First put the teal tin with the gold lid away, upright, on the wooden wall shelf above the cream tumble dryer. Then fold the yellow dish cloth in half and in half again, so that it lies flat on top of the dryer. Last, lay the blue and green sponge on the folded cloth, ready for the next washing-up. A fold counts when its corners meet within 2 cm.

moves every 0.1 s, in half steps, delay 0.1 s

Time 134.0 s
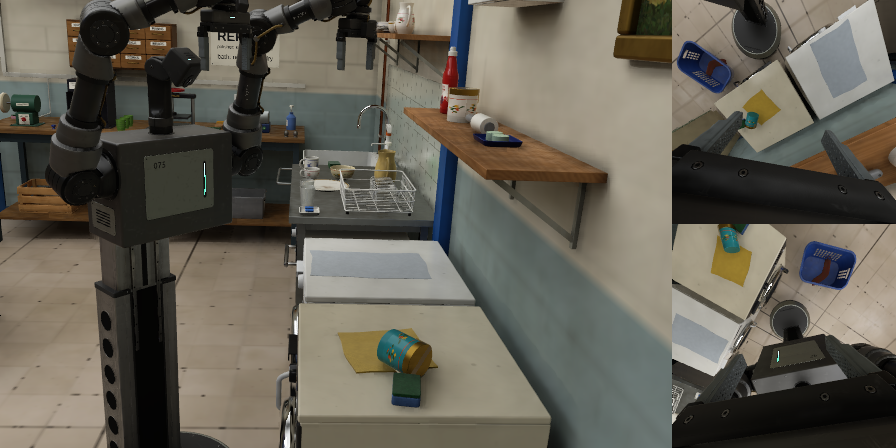C517 R437523631500600500433500426110e376502606 L514523695500600500567500574110e449501691

hold
R500504500 L500504500
R500516500e500516500 L500516500e500516500
R500532500e500534500 L500532500e500534500
R500546500e500546500 L500546500e500546500
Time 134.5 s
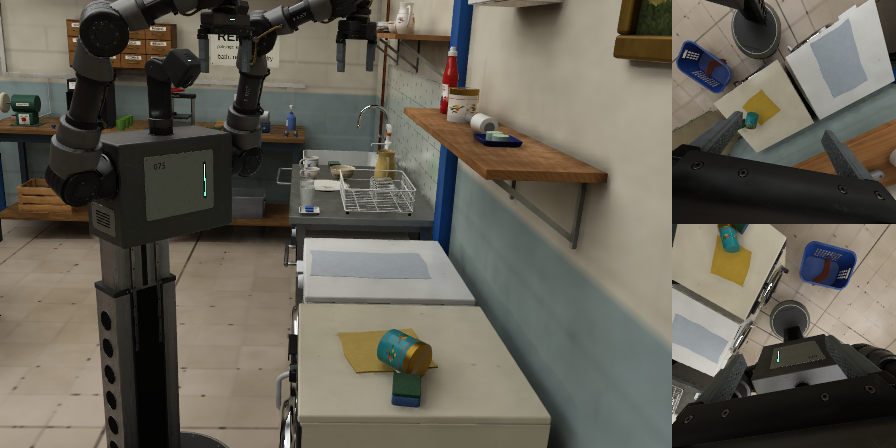C517 R436526631500600500433500426110e376505606 L514526695500600500567500574110e449504691

R500556500e496544499 L500556500e497544501
R500554500e496544499 L500554500e497544501
R498548499e498544499 L498548499e497544501
R498542499e500544500 L498540499e500544500
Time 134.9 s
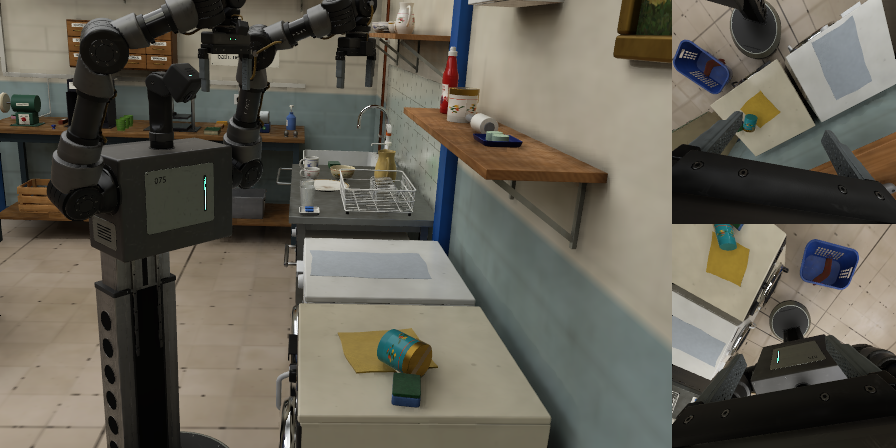C517 R437537631500600500433500426110e375514606 L515537695500600500567500574110e448513692

R500544500e500544500 L499542502e500544500
R499542502e502544501 L500542500e500544500
R500542500e502544501 L500544500e500544500
R500540500e501544498 L500542500e501544498
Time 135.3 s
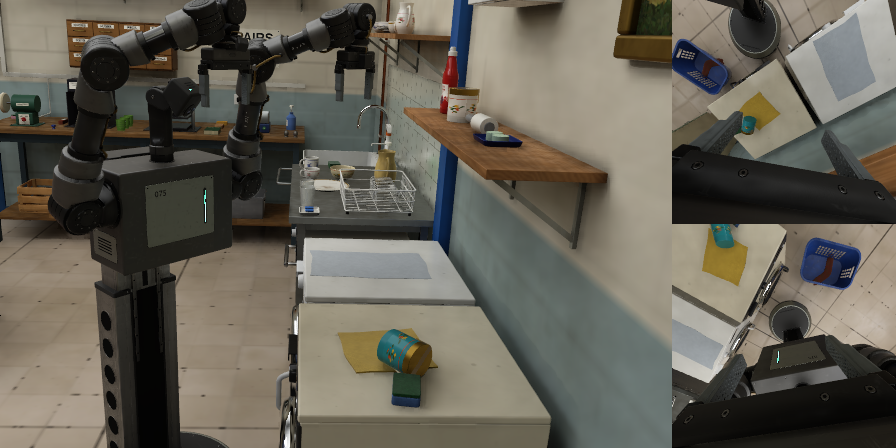C517 R437546631500600500433500426110e375522606 L514546695500600500567500574110e448522692

R500534500e504546501 L500534500e504546498
R500520500e504534501 L500520500e504534498
Re502516501 L500506500
hold
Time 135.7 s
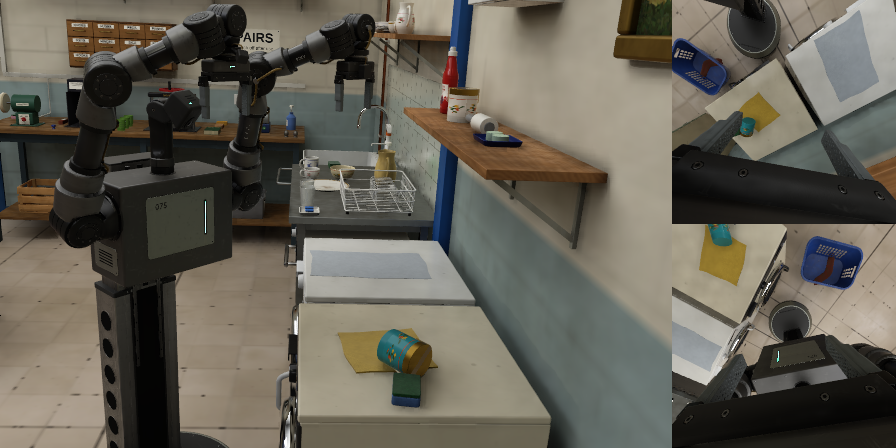C517 R437550631500600500433500426110e376529606 L515550695500600500567500574110e449528691

hold
hold
hold
L507510507503506502500
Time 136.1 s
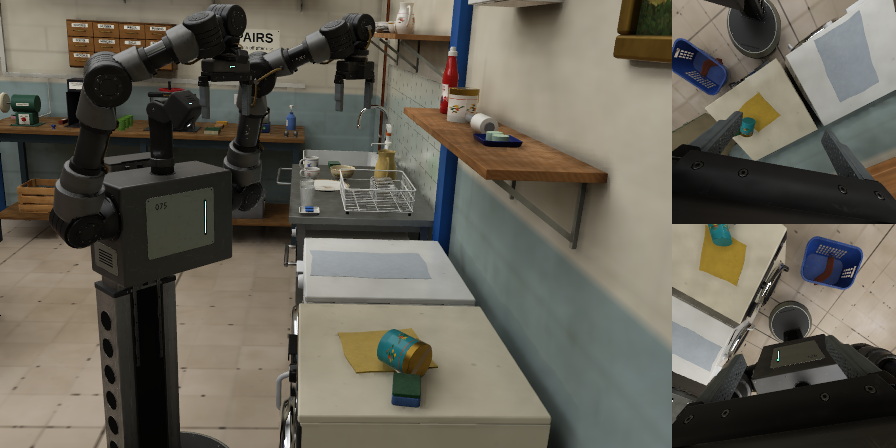C517 R437550631500600500433500426110e376529606 L514550695500600500567500574110e449528691

L516518515506512506500
L527530525508518510500
L534540532511524512500
L541552539512534515500
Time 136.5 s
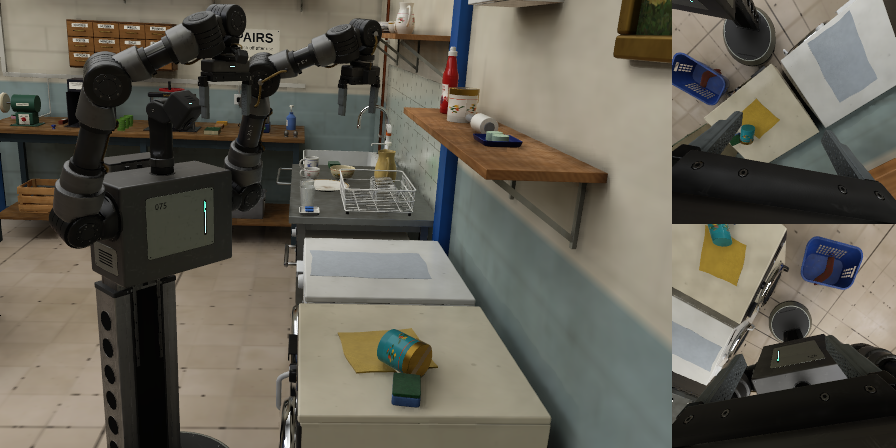C517 R437550631500600500433500426110e376529606 L518554698496600504573500568110e452529692

L545560541514540519500
L545566541513546520500
L540572538511548519500
L529572529507552519500
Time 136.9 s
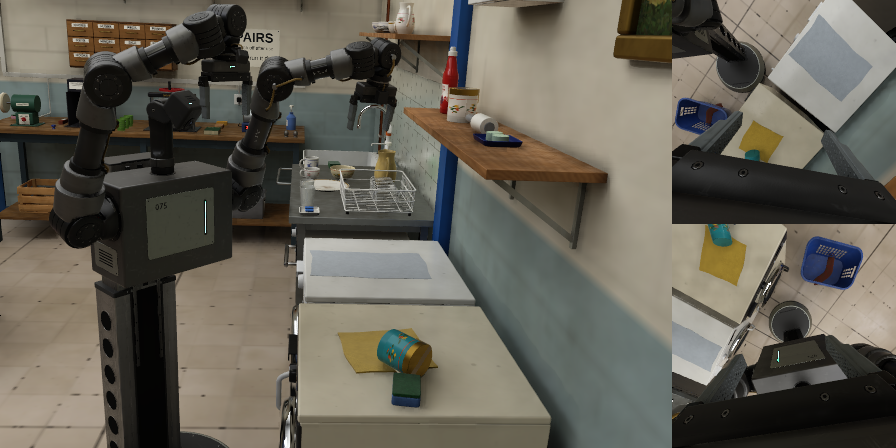C517 R437550631500600500433500426110e376529606 L527567706485598516590506544110e461531692

R497500501 L518572519504552519500
L510570507499552516500
L505570496495552516500
L501570484491554513500
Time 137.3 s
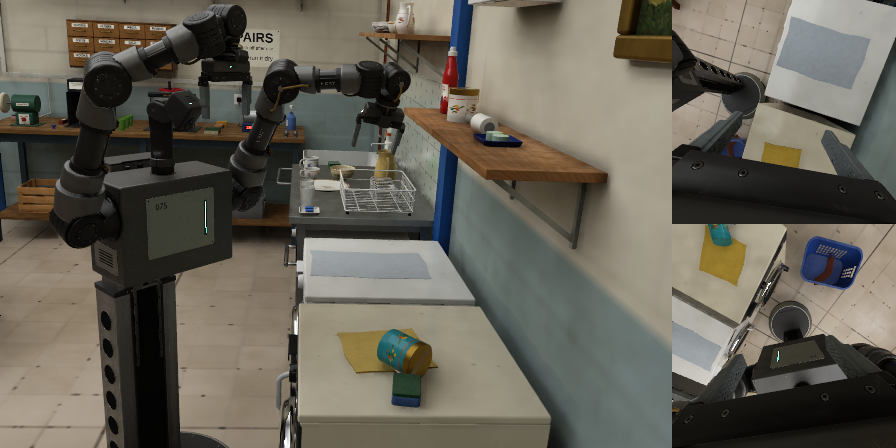C517 R437550631500600500433500426110e376529606 L531582710480595524598518509110e465532692

L502570475490554512500
L505572463485554512500
L506572454482550512500
L507574442481550511500
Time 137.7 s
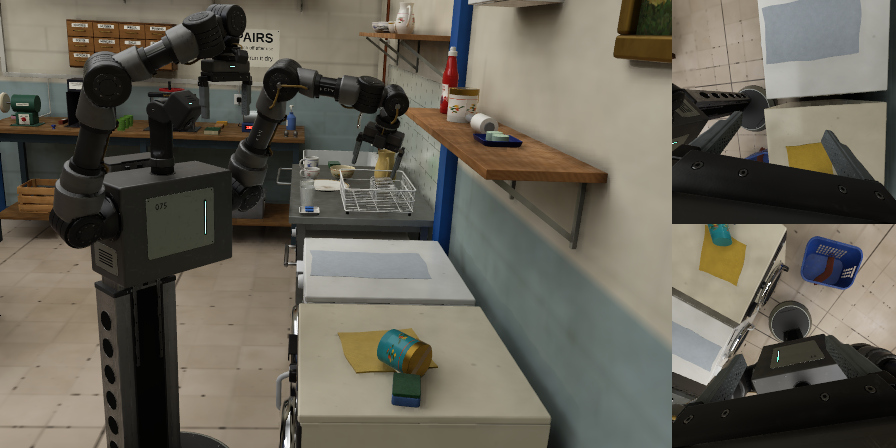C517 R436550631500600500433500426110e376529606 L532598703480595523590527467110e467532697

L510574434482550510500
L509576425480552508500
L509576417480552508500
L509576413480552508500
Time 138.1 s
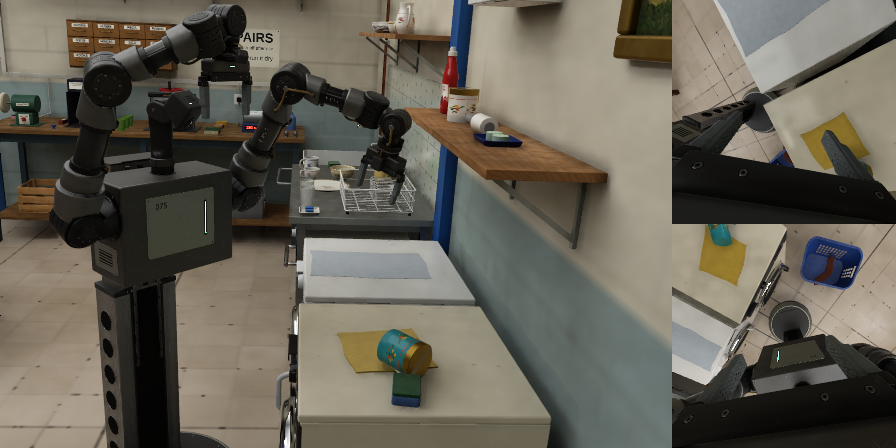C517 R436550631500600500433500426110e376529606 L533614688481596518570526434110e473535694

L514576409482552505500
L517576408483550503500
L520574408484550502500
L525574407484550502500
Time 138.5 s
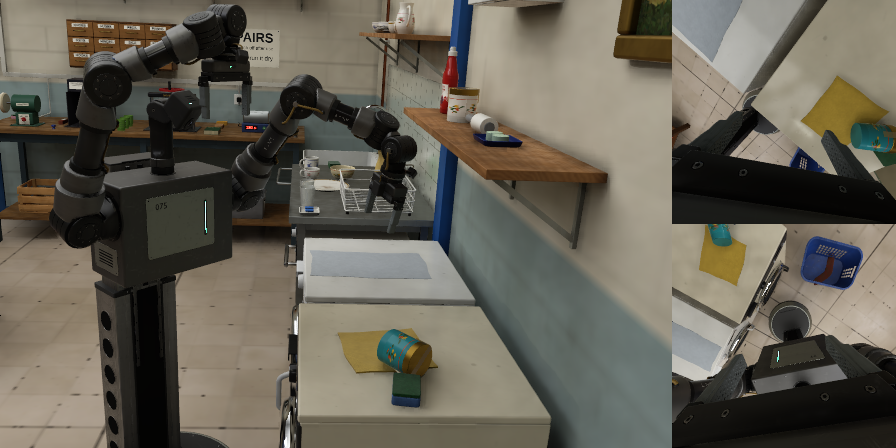C517 R437550631500600500433500426110e376529606 L536627672482597514545521413110e479542685

L530574407487550498500
L533574407486548496500e535576429
L533570407487550494500e531584427
L532568404486552493500e530592429
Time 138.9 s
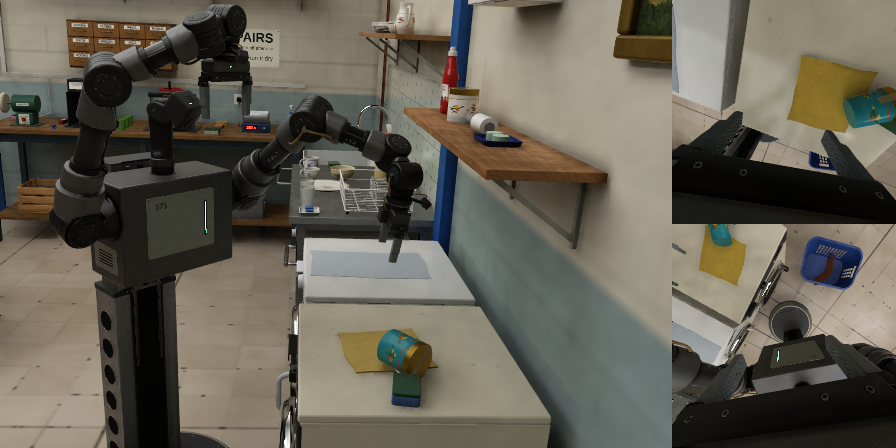C517 R437550631500600500433500426110e376529606 L542644651488599510507511401110e488559669

L533566402487552491500e526592438
L530564400486552488500e525592444
L525560399486554488500e517584456
L520552401487554487500
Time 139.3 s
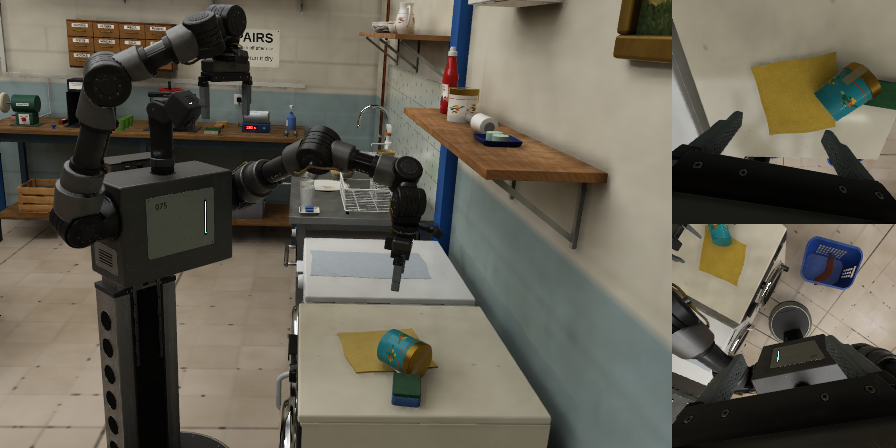C517 R437550631500600500433500426110e376529606 L548656631497600503471502404110e493577658

L516548403488552485500
L509542406487550484500
L507536413488544485500
L504528428490538486500e497548476
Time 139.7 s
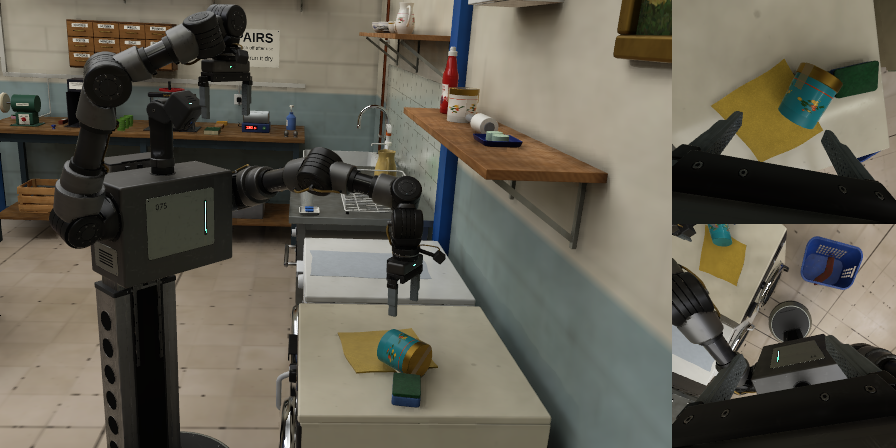C517 R437550631500600500433500426110e376529606 L550664615504600496443499418110e494586654

L501522443492530487500
L500514460494522491500
L501508472496516495500
L502504487498508496500
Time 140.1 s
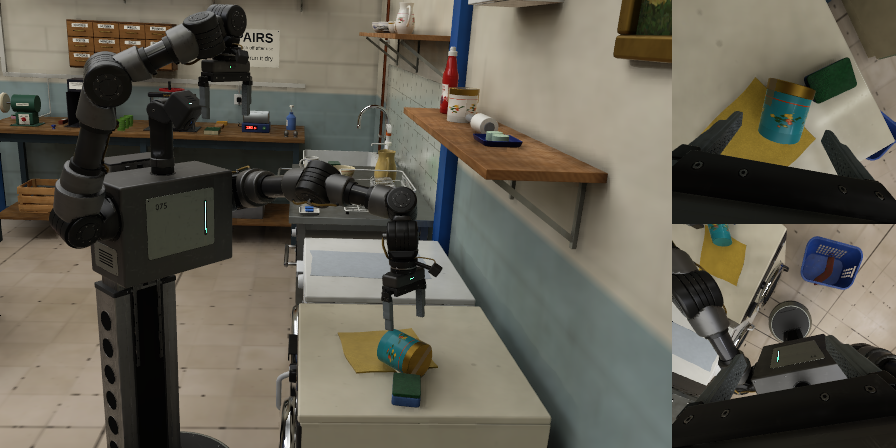C517 R436550631500600500433500426110e376529606 L550669604510599489427500431110e493594650

L502502494
hold
hold
hold
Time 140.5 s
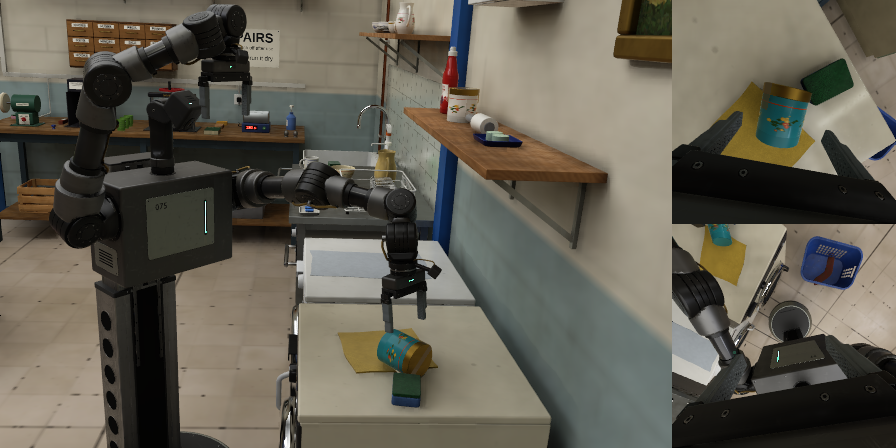C517 R436550631500600500433500426110e376529606 L550669603511599489427500432110e493595649

L503514499500498500500
L506532499502496501500
L508554496
L510564492
L508568491
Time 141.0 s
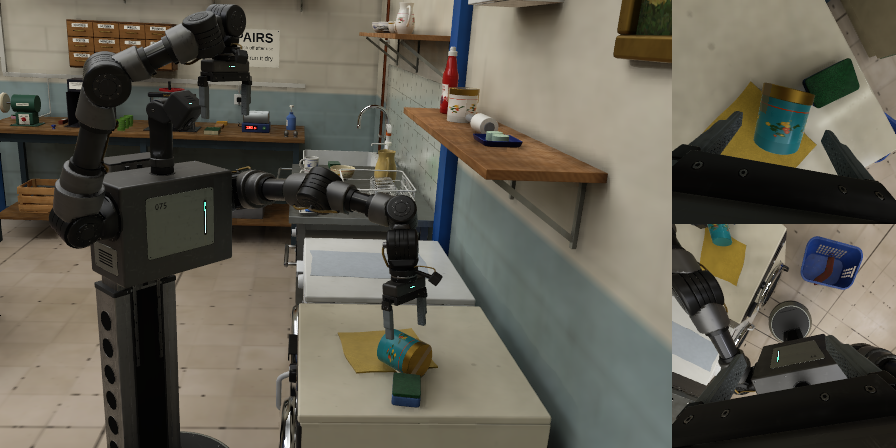C517 R436550631500600500433500426110e376529606 L552676602510599490428500431110e496602650

L508564491
L507554493
L506542494
L503534495
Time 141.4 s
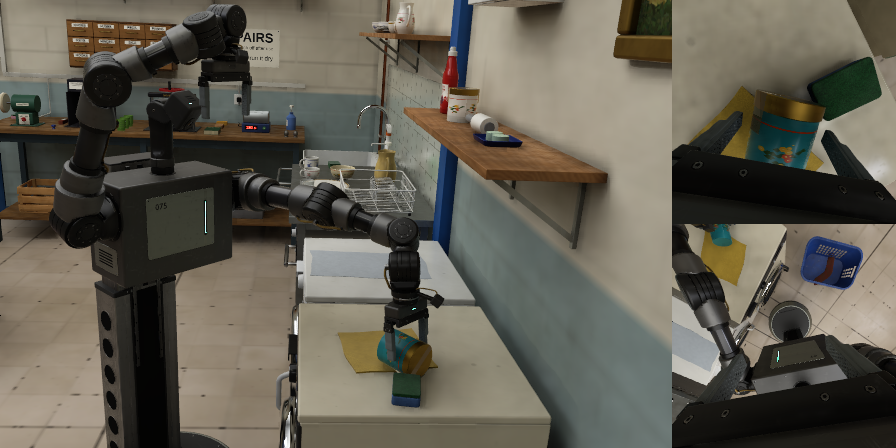C517 R437550631500600500433500426110e376529606 L553688601510599490428500431110e499611652

L502528497
L504516498
hold
hold
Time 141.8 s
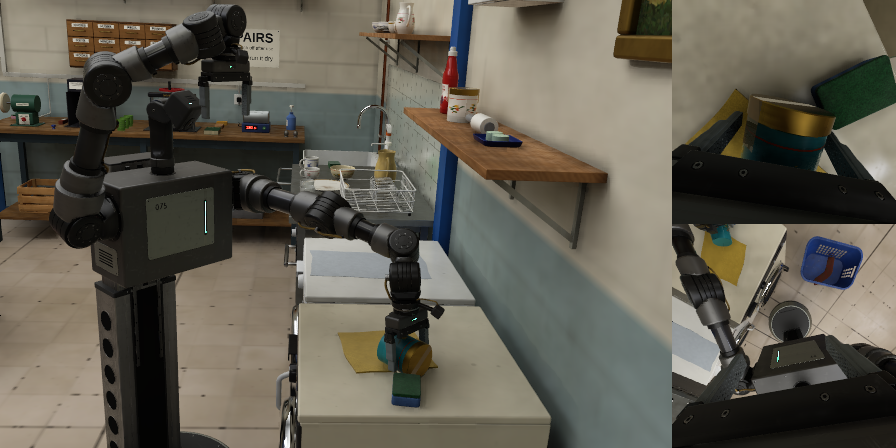C517 R437550631500600500433500426110e376529606 L554693600510599490428500431110e500615653

L500498500500498500468
hold
hold
hold
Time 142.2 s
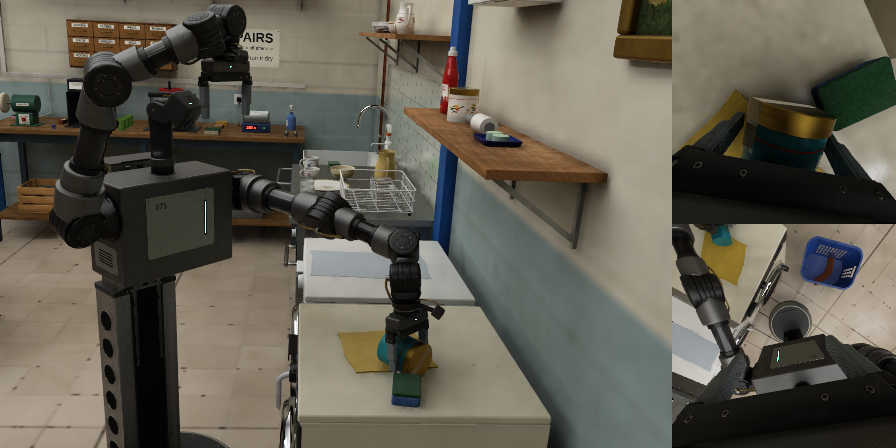C517 R436550631500600500433500426110e376529606 L554693600510599490429500430091e501615653

hold
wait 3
L500482500
L500460500500502500500
L502430504496502499500
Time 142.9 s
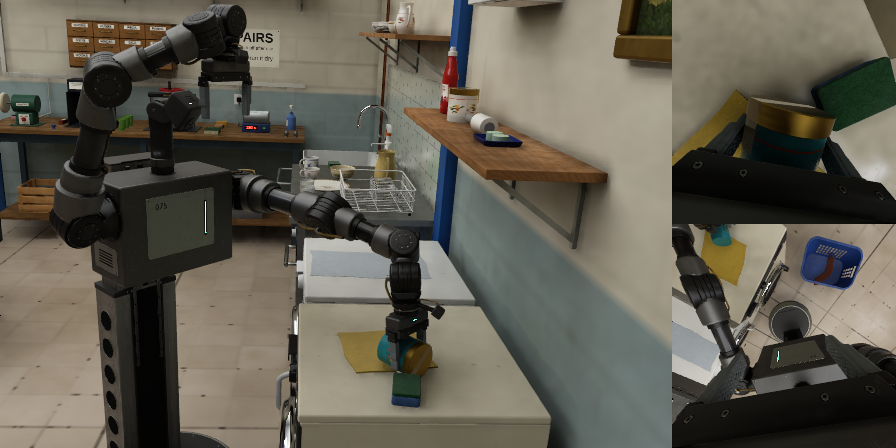C517 R437550631500600500433500426110e376529606 L554691600511599490429500430089e500613653

L505412511492504502500
L510394518484504502500
L510390525480504501500
L508384527478504500500
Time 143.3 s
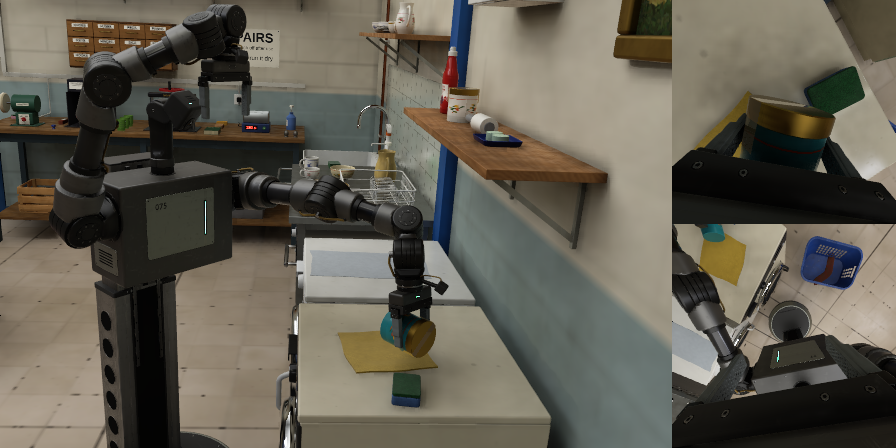C517 R436550631500600500433500426110e376529606 L555676602510598484427496432089e499602653

L505380529478506497500
L501384532476504496500
L498382532476504493500
L494384532476502493500
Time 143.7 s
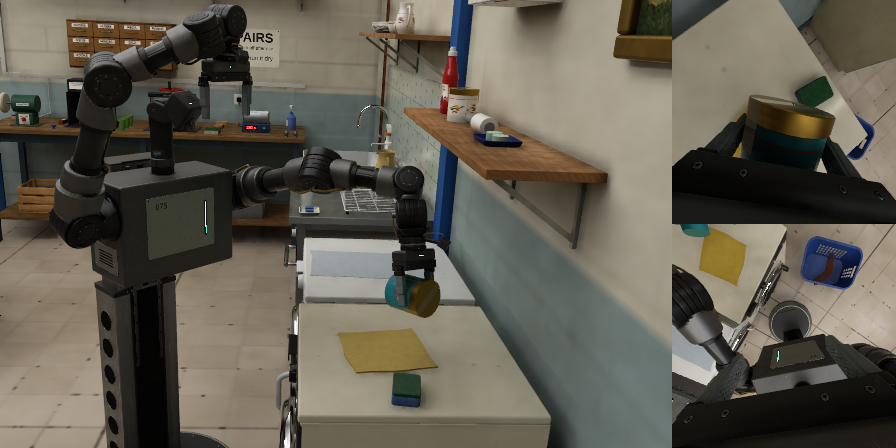C517 R437550631500600500433500426110e376529606 L557650608511593465425485436089e491579655

L492382533477502492500e462414528
L489384531478500490500e463412535
L489382531478500490500e462416540
L486382529479498488500e457418544
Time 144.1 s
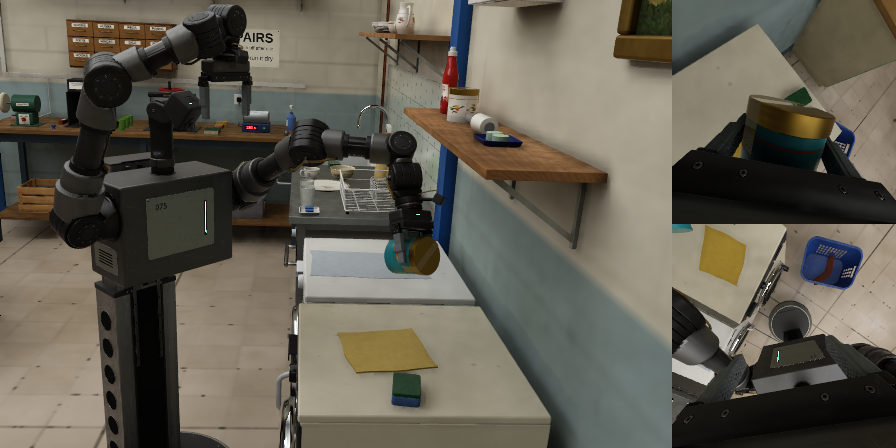C517 R437550631500600500433500426110e376529606 L555626615516585450423480440089e483562661

L489382528480498487500e457424544
L488382526481496485500e455434540
L492380523481494485500
L494378520482494483500
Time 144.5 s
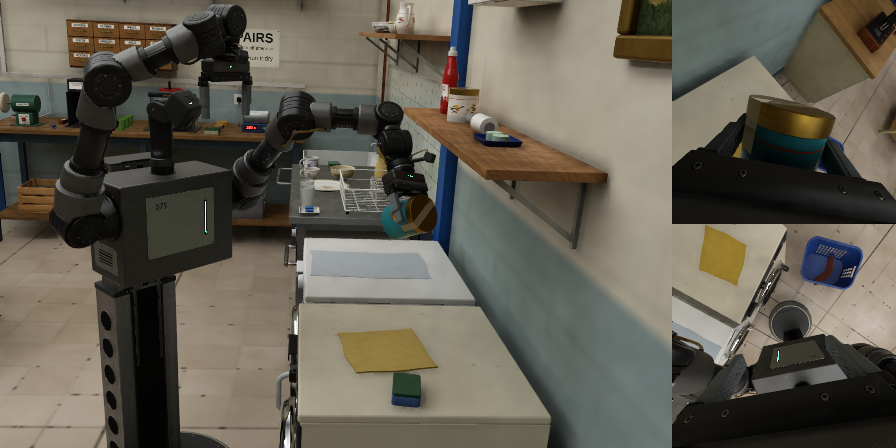C517 R437550631500600500433500426110e376529606 L553603620525575439422479441089e473548669

R500500500 L498376518482492483500
L503376514483490482500
L508376510484488480500
L516378505484486477500
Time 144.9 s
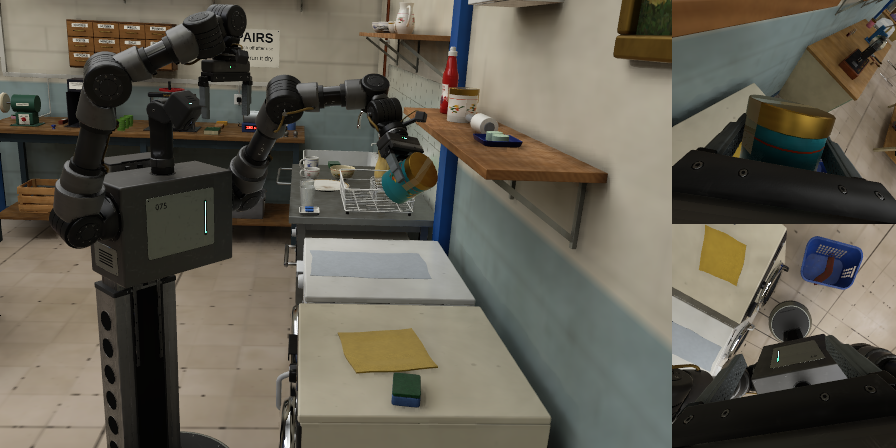C517 R437550631500600500433500426110e376529606 L553578624538564433423481439089e466541675

L527376503485482476500
L542380499486480474500
L554384495487476472500
L566398491488474471500
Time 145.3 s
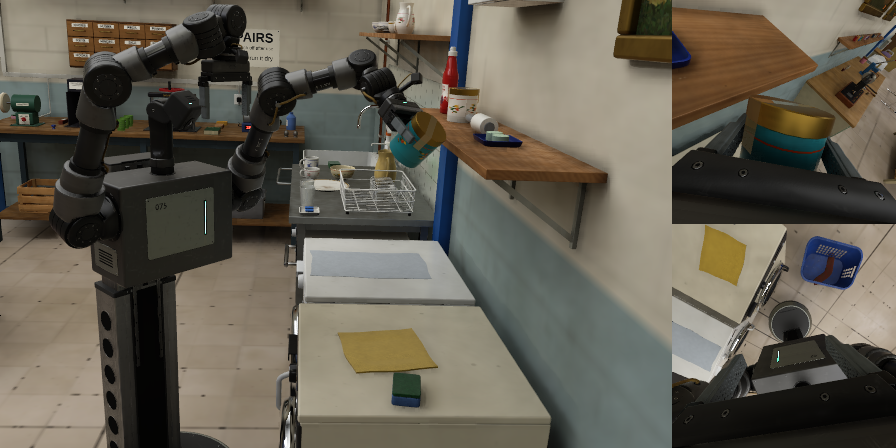C517 R436550631500600500433500426110e376529606 L559553624555550433429487431089e463538677

L574410486490472472500
L577426481491470470500
L578438480493468471500
L575454477492468473500
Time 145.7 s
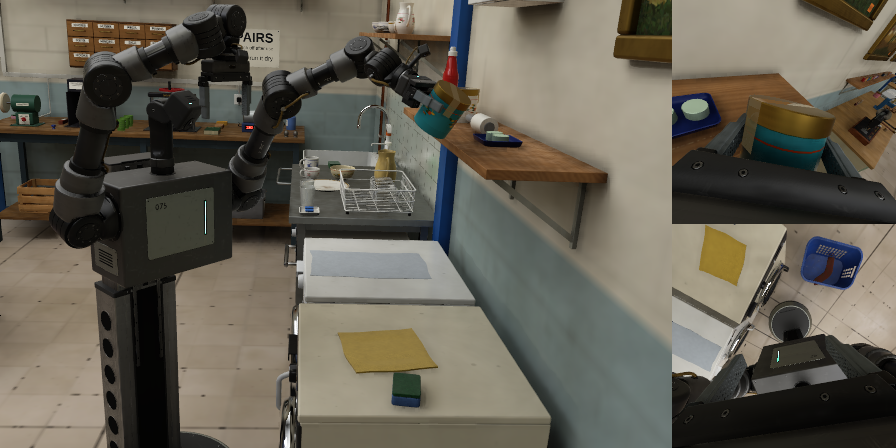C517 R437550631500600500433500426110e376529606 L573536621576533444442495419089e468542673

L573464476492468473500
L568480477493468474500
L560490477494468472500
L551502481496466473500
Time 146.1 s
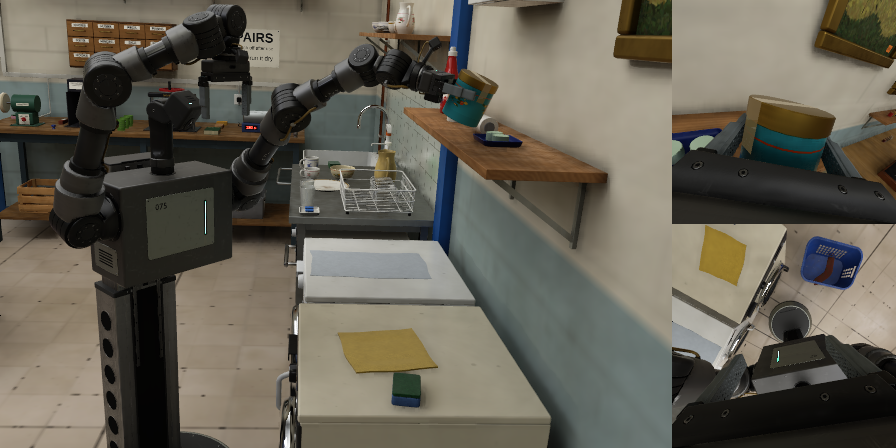C517 R437550631500600500433500426110e376529606 L586530617589518458458499409089e474549668

L543514483495466475500
L536526485495466475500
L529534488495468475500
L520540494495470475500
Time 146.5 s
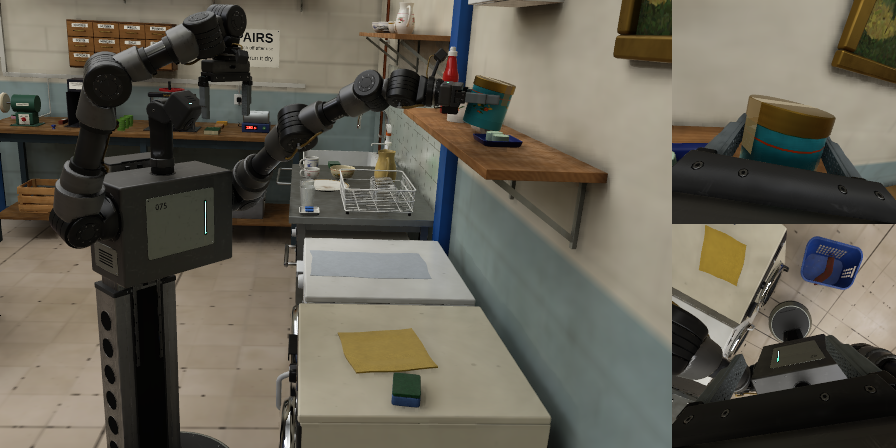C517 R437550631500600500433500426110e376529606 L596532614598498482482501402089e479565655

L512540496495474478500
L506534499498480484500
L502522501498488489500
L501510503499494494500
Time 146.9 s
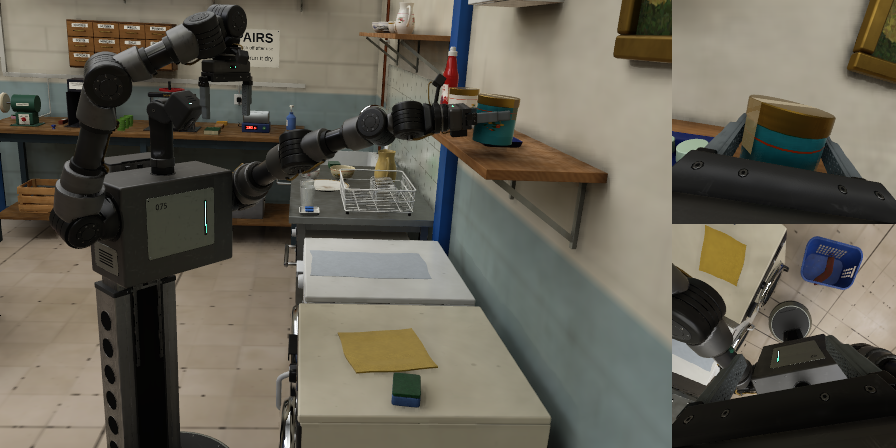C517 R437550631500600500433500426110e376529606 L598540613599485498498500400089e480575649

hold
L499498502
L499500502500500500500
hold
